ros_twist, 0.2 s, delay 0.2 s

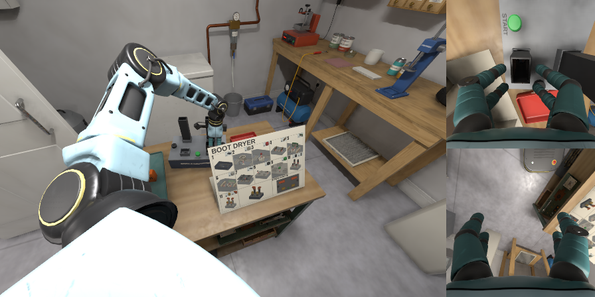R 382 -260 414, 0 0 -100, 0 100 0, 112, tips 19 -66 131, 19 66 131, -19 66 131, -19 -66 131. L 478 441 135, -7 5 -100, 71 70 -1, 44, tips 19 30 131, 19 -30 131, -19 -29 131, -19 29 131. Base. Head 42 48. Camera 112 53 703, 49 45 -75, 67 -74 0

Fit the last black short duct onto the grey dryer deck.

right_twist: {linear: {x: 0.000, y: 0.000, z: 0.000}, angular: {x: 0.00, y: 0.00, z: 0.00}}
right_gripper: {position: 0.112}
right_thumb: {thumb_x: 0.000, thumb_y: 0.000, thumb_z: 0.000}
right_index: {index_x: 0.000, index_y: 0.000, index_z: 0.000}
right_middle: {middle_x: 0.000, middle_y: 0.000, middle_z: 0.000}
right_ring: {ring_x: 0.000, ring_y: 0.000, ring_z: 0.000}
left_twist: {linear: {x: -0.001, y: 0.001, z: 0.084}, angular: {x: 0.00, y: 0.00, z: 0.00}}
left_gripper: {position: 0.044}
left_thumb: {thumb_x: 0.000, thumb_y: 0.000, thumb_z: 0.000}
left_index: {index_x: 0.000, index_y: 0.000, index_z: 0.000}
left_middle: {middle_x: 0.000, middle_y: 0.000, middle_z: 0.000}
left_ring: {ring_x: 0.000, ring_y: 0.000, ring_z: 0.000}
cmd_vel: {linear: {x: 0.000, y: 0.000}, angular: {z: 0.00}}
head: {pan: 0.00, tilt: 0.00}
